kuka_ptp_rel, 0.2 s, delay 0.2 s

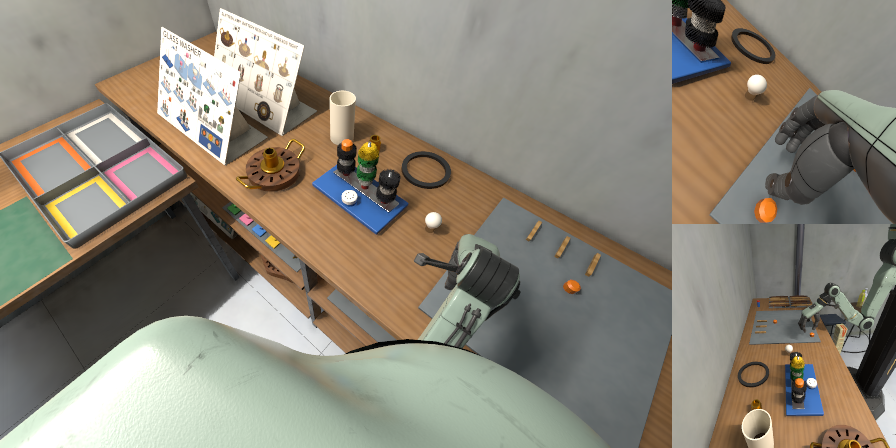R joints -3 1 136 5 -100 -5, 504 57 100, 0 0 -100, 98 18 0, 43, tips 19 25 148, 31 87 150, 8 87 150, -13 48 79. Torso joints 658. Base. Camera 83 48 767, 42 38 -82, 67 -74 0

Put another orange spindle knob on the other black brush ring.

PTP_REL {A1 5.39, A2 -1.21, A3 -0.16, A4 3.80, A5 0.32, A6 -5.58}
GRIP(43.2)
